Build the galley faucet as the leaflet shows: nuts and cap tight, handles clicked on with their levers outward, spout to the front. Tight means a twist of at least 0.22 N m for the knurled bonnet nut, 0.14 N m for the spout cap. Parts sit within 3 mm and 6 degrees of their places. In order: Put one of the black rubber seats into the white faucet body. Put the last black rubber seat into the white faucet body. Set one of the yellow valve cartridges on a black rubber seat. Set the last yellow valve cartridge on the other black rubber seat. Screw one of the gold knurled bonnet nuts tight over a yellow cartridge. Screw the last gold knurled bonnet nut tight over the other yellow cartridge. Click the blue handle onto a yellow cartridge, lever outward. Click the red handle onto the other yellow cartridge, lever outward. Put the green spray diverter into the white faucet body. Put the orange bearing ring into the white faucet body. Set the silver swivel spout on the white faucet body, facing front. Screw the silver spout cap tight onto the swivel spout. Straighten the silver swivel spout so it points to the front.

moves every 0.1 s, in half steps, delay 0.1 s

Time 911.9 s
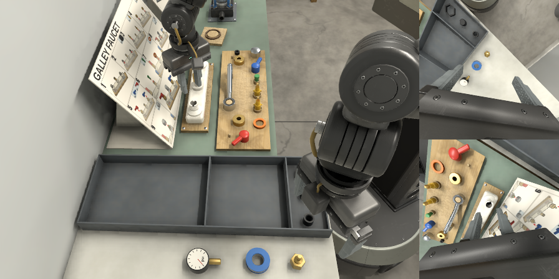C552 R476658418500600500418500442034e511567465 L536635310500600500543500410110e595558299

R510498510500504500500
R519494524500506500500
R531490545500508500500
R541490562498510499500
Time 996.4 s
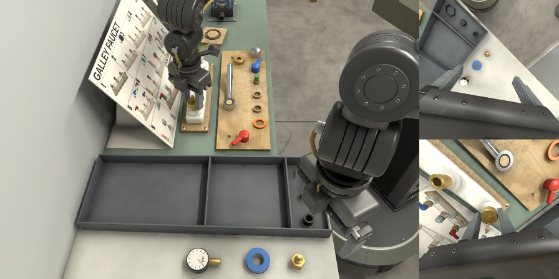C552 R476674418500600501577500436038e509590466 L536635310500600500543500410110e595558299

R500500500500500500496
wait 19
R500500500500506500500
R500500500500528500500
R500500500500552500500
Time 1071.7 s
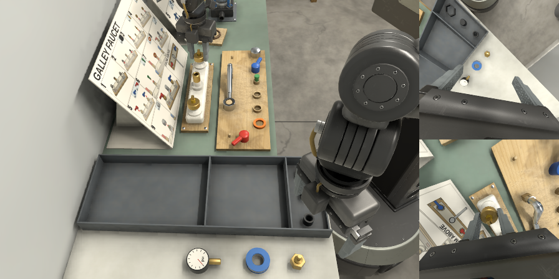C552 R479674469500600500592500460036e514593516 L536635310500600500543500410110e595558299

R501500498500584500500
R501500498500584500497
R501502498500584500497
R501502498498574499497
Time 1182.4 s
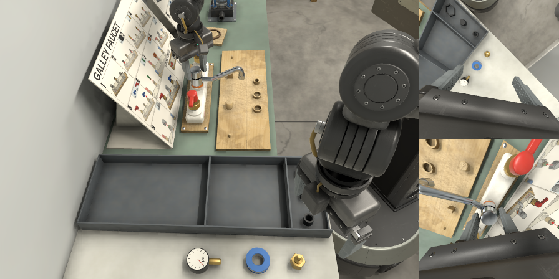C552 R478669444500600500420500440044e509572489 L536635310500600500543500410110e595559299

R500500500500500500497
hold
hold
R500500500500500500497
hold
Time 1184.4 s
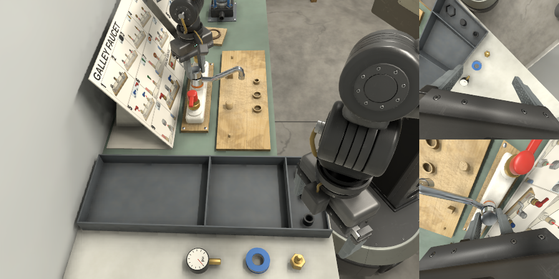C552 R478669444500600500420500440033e509572489 L536635310500600500543500410110e595559299

R500500500500544500500
R500500500500562500500
R500502500500572500500
R500502500500576500500
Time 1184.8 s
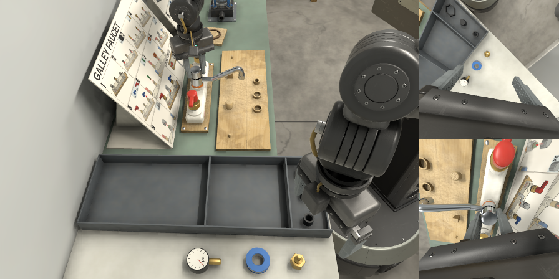C552 R478669444500600500404500471033e509574490 L536635310500600500543500410110e595559299

R500504500500578500500
R500504500500578500500
R500502500500578500500
R500502500500578500500
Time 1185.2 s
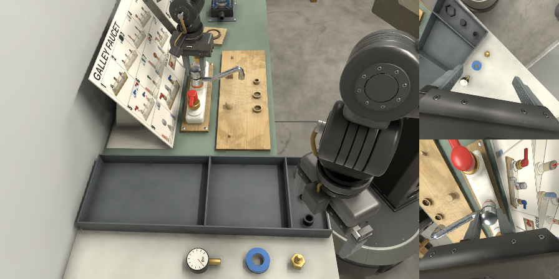C552 R478669444500600500404500527033e509577491 L536635310500600500543500410110e595559299

R500502500500578500500
R500502500500578500500
R500502500500578500500
R500502500500576500500
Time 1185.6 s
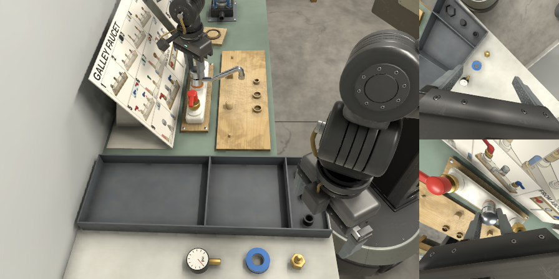C552 R478669444500600500433500574033e508580492 L536635310500600500543500410110e595559299

R500504500500578500500
R500502500500578500500
R500502500500578500500
R500502500500578500500
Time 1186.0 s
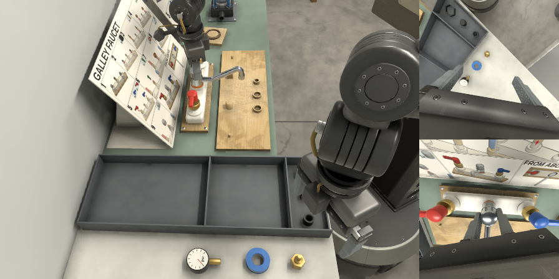C552 R478669444500600500482500598033e508583493 L536635310500600500543500410110e595559299

R500502500500576500500
R500502500498578499500
R500502500500578500500
R500502500500578500500
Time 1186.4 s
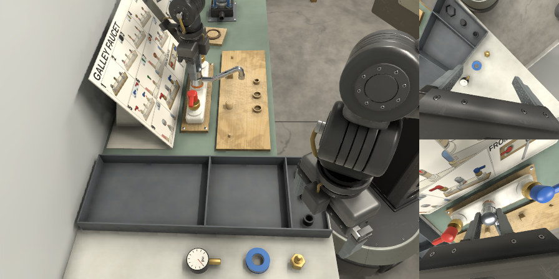C552 R478669444500600500538500593033e508586493 L536635310500600500543500410110e595559299

R500502500500578500500
R500502500500578500500
R500502500500578500500
R500502500500576500500
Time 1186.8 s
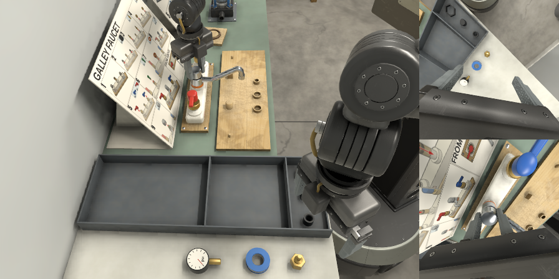C552 R478669444500600500581500558033e508589494 L536635310500600500543500410110e595559299

R500502500500576500500
R500502500500578500500
R500502500500578500500
R500502500500578500500
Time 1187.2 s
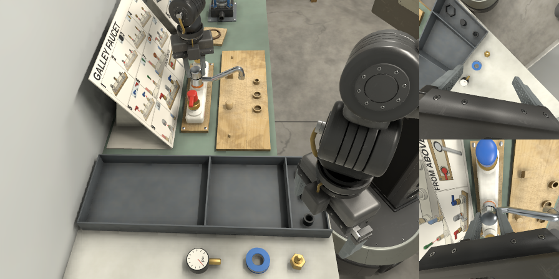C552 R478669444500600500600500506033e508590494 L536635310500600500543500410110e595559299

R500502500500578500500
R500502500500578500500
R500502500500578500500
R500502500498578499500
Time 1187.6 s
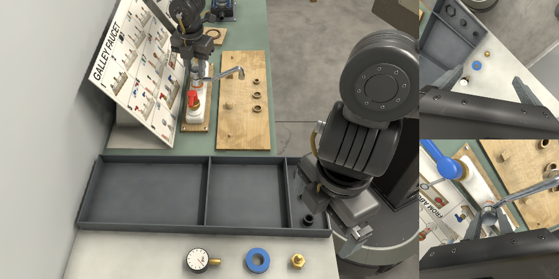C552 R478669444500600500588500452033e508590494 L536635310500600500543500410110e595559299

R500502500498578499500
R500502500500578500500
R500502500500570500500
R500502500500554500500
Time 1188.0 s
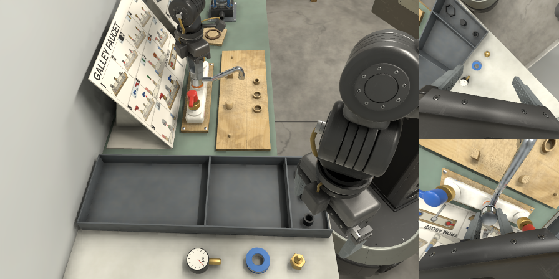C552 R478669444500600500549500413033e508590494 L536635310500600500543500410110e595559299

R500502500500534500500
R500500500500516500500
hold
hold
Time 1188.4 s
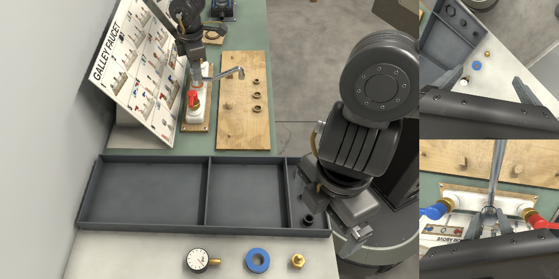C552 R478669444500600500529500404033e508590494 L536635310500600500543500410110e595559299

R500500500500478500511e501478498
R500502500500452500500e501458496
R501502498500424500500e501440488
R500498500500404500500e503436485
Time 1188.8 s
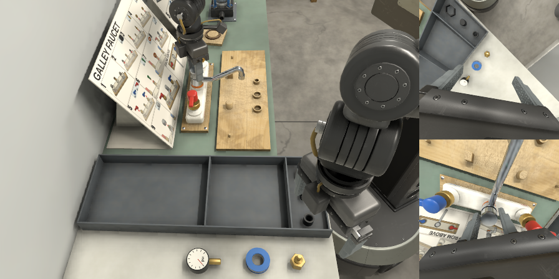C552 R478670444500600500550500413044e508585493 L536635310500600500543500410110e595559299

R500496500500394500500
R502500501500394500500
R500498500500392500500
R500500500500392500500
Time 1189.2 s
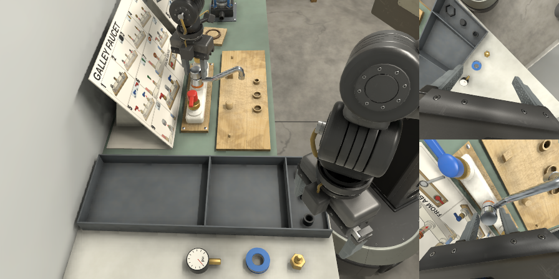C552 R478669444500600500596500470044e509576491 L536635310500600500543500410110e595559299

R500500500500392500500
R500500500500392500500
R500500500500392500500
R500498500499392502500e500494500
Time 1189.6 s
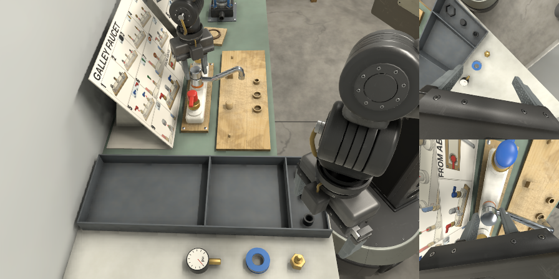C552 R478669444500600500589499546044e509573490 L536635310500600500543500410110e595559299

R502500501499392502500e499504504
R500500503500394500500
R500500500500392500500e499504502
R500498497500392500500
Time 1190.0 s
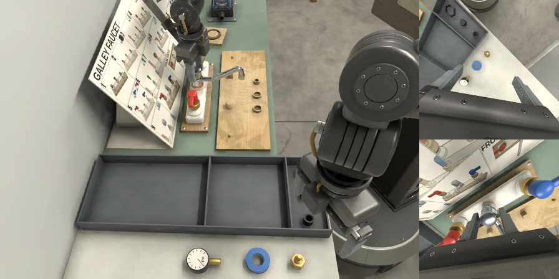C552 R478669444500600500530500595044e509573490 L536635310500600500543500410110e595559299

R502502501500392500500
R500500500500392500500e500502503
R500498500500392500500
R500500500500394500500e499508504
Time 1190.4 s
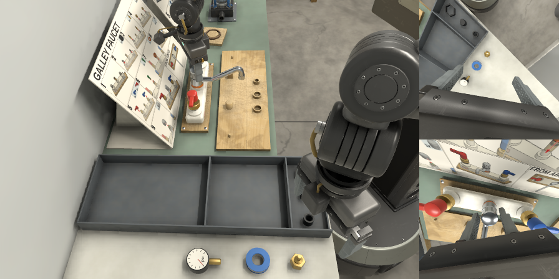C552 R478669443500600500455500589044e509572489 L536635310500600500543500410110e595559299

R500498500499392502500
R502500501500392500500e500500503
R500498500500392500500
R500500500500392500500e500502500
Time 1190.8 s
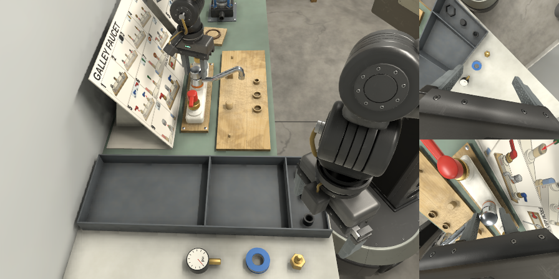C552 R478669444500600500405500531044e509573490 L536635310500600500543500410110e595559299

R500500500500392500500
R502502501500396500500e499504502
R500498500500414500500e499508504
R500500500500438500500
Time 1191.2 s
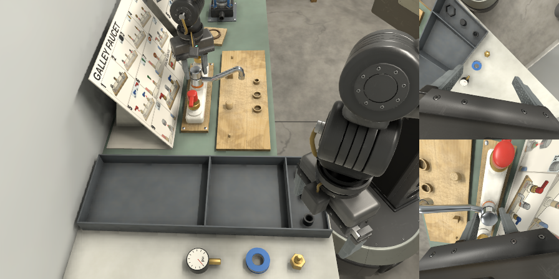C552 R478669444500600500409500458044e509572489 L536635310500600500543500410110e595559299

R500500500500464500500
hold
hold
hold
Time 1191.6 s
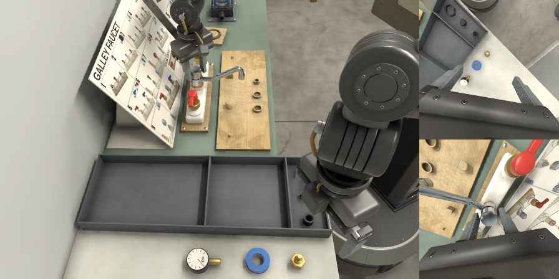C552 R478669444500600500420500439044e509573490 L536635310500600500543500410110e595559299

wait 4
R500500500500500500497
hold
hold
R500500500500500500497
R500500500500500500497
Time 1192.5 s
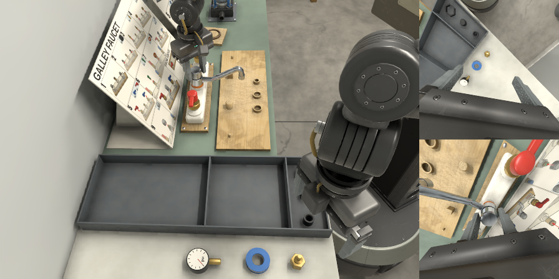C552 R478669444500600500420500440040e509573490 L536635310500600500543500410110e595559299

hold
R502500501500500500497
hold
R500500500500500500497
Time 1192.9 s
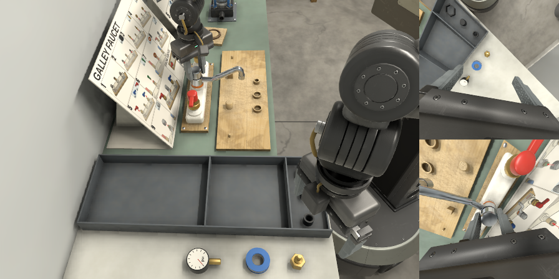C552 R478669444500600500420500439035e509573490 L536635310500600500543500410110e595559299

hold
R500500500500500500497
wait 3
R500500500500508500500
R500500500500524500500
R500502500500544500500
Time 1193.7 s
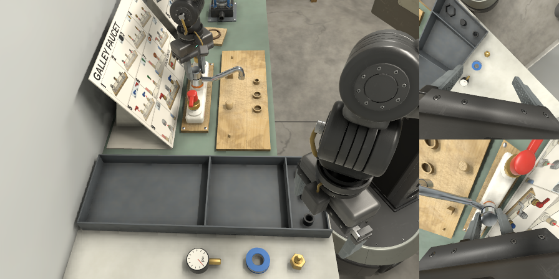C552 R478669444500600500419500441034e509573490 L536635310500600500543500410110e595559299

R500502500500562500500
R500502500500574500500
R500504500500578500500
R500502500500578500500
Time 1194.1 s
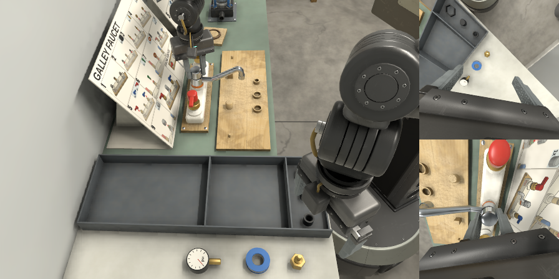C552 R478669444500600500403500478034e509576491 L536635310500600500543500410110e595559299

R500502500500578500500
R500502500500578500500
R500502500500576500500
R500502500500578500500
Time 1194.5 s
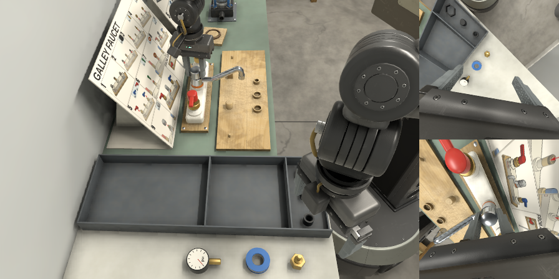C552 R478669444500600500406500533034e508579492 L536635310500600500543500410110e595559299

R500502500500578500500
R500502500500576500500
R500502500500576500500
R500502500500578500500
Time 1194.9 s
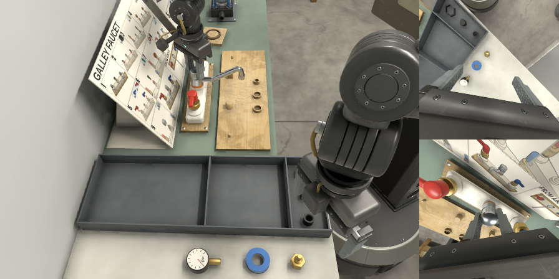C552 R478669444500600500438500578034e508582492 L536635310500600500543500410110e595559299

R500502500500578500500
R500502500500578500500
R500502500500578500500
R500502500500578500500
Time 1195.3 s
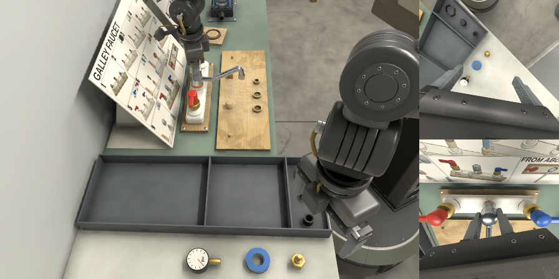C552 R478669444500600500489500599034e508585493 L536635310500600500543500410110e595559299

R500502500500576500500
R500502500500578500500
R501502498500578500500
R501502498500578500500
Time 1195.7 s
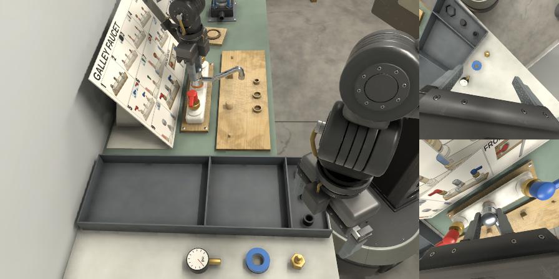C552 R478670444500600500544500590034e508588493 L536635310500600500543500410110e595559299

R501502498500578500500
R500502500500578500500
R500500500500578500500
R500502500500578500500
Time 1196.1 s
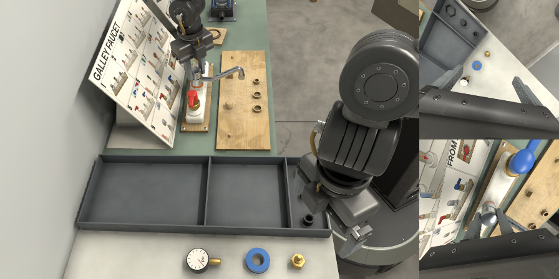C552 R478670444500600500585500553034e508590494 L536635310500600500543500410110e595559299

R501502498500576500500
R501502498500576500500
R501502498500578500500
R500502500500578500500
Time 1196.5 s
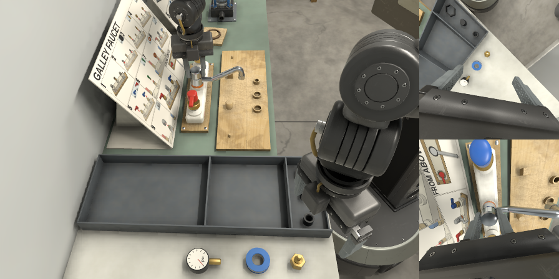C552 R478670444500600500600500499034e508590494 L536635310500600500543500410110e595559299

R500500500500578500500
R500502500500578500500
R500502500500578500500
R500502500500576500500
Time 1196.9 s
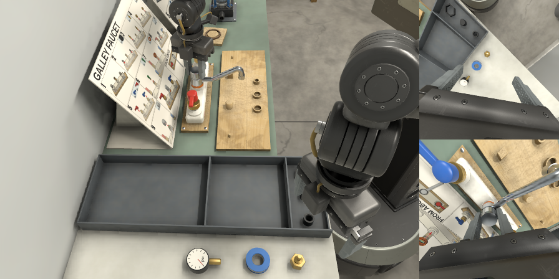C552 R478670444500600500584500445034e508590494 L536635310500600500543500410110e595559299

R500500500500576500500
R500502500500570500500
R500502500500556500500
R500502500500536500500
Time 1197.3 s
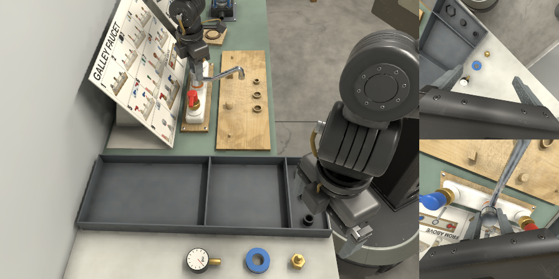C552 R478670444500600500544500410034e508590494 L536635310500600500543500410110e595559299

hold
hold
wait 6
R500498500500500500511
R500496500500496500500e500488500
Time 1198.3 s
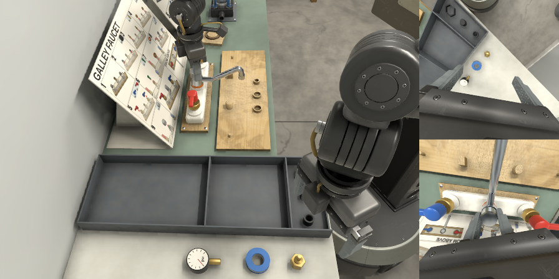C552 R478670444500600500529500404034e508590494 L536635310500600500543500410110e595559299

R500496500500478500500e500474500 Le500500500
R501496498500454500500e500460497
R501498498500426500500e501442491
R500500500500404500500e503436485
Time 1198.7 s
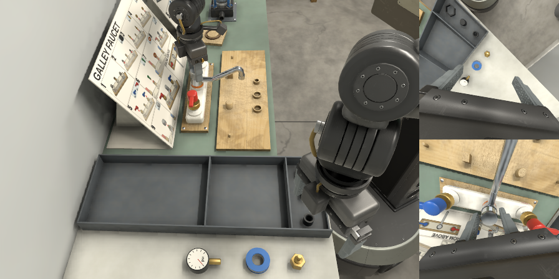C552 R478669444500600500544500410045e508586493 L536635310500600500543500410110e595559299

R500500500500394500500
R500498500500394500500
R499498502500394500500
R502500501500392500500
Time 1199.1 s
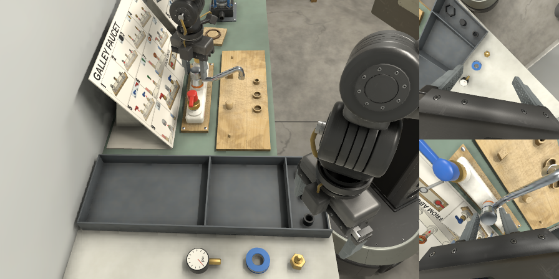C552 R478669443500600500592500462045e509576491 L536635309500600500543500410110e595559299

R503500500500392500500
R501500498500390500500
R500500500500392500500
R500498500500394500500e500494500
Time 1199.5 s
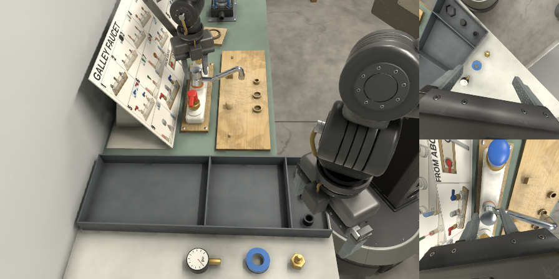C552 R478669444500600500592500538045e509573490 L536635310500600500543500410110e595559299

R499500502500394500500e499504504
R499500502500392500500
R500500500500392500500e500504503
R501498498500392500500
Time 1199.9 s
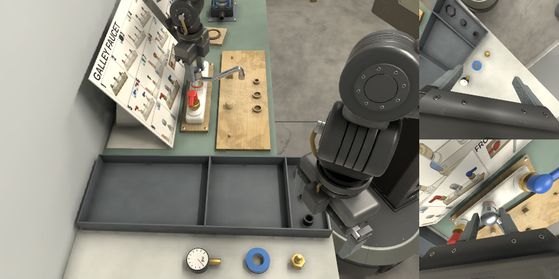C552 R478669444500600500540500592045e509573489 L536635310500600500543500410110e595559299

R502500501500392500500
R500498500498392499500e499502504
R500500500498394499500
R499502502500392500500e499506504
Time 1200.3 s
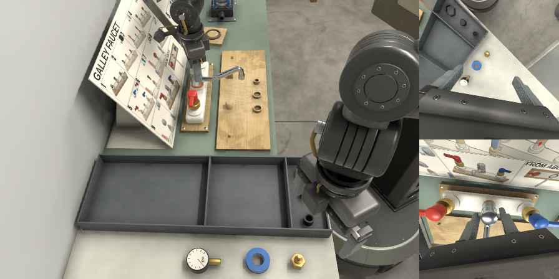C552 R478669443500600500464500593045e509572489 L536635310500600500543500410110e595559299

R499500502499392502500
R500500500499390502500e500500503
R500498500500392500500
R500500500500394500500e500504500
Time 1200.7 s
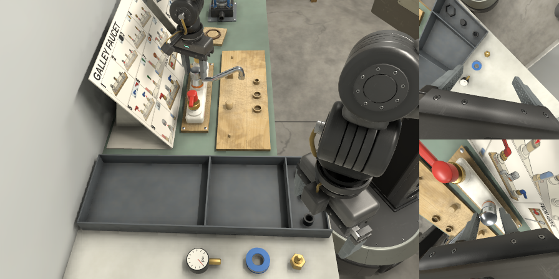C552 R478669444500600500408500540045e509573490 L536635310500600500543500410110e595559299

R500498500500392500500
R502500501500396500500e500504503
R501498498500414500500e499506504
R502502501500438500500
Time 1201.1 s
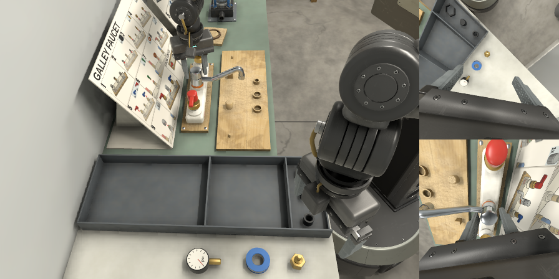C552 R478669444500600500406500465045e509572489 L536635310500600500543500410110e595559299

R500500500500466500500
hold
hold
hold
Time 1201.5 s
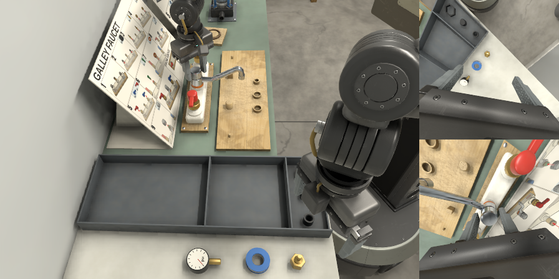C552 R478669444500600500420500439045e509573490 L536635310500600500543500410110e595559299

R500500500500500500497
hold
R502500501500500500497
hold
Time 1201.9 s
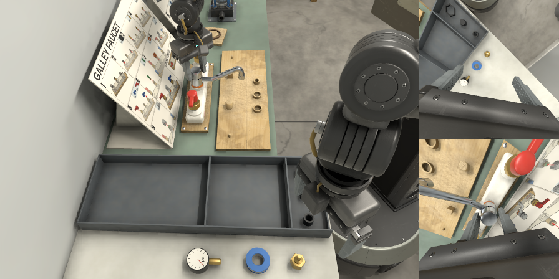C552 R478669444500600500420500439039e509573490 L536635310500600500543500410110e595559299

R500500500500500500497
hold
R500500500500500500497
hold
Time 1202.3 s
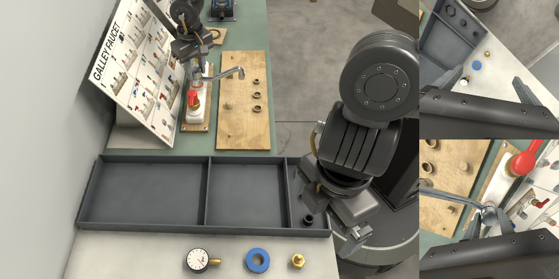C552 R478669444500600500420500439034e509573490 L536635310500600500543500410110e595559299

R500498500500500500497
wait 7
R500498500500508500500
R500498500500522500500
R500500500500540500500
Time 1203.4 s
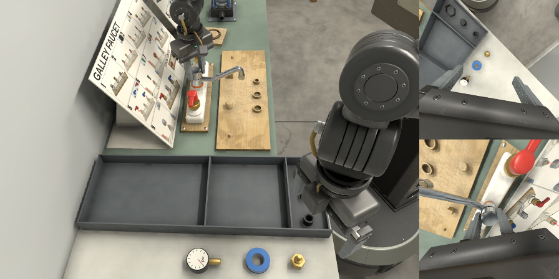C552 R478669444500600500418500443034e509573490 L536635310500600500543500410110e595559299

R500500500500556500500
R500502500500566500500
R500502500500568500500
R500504500500568500500
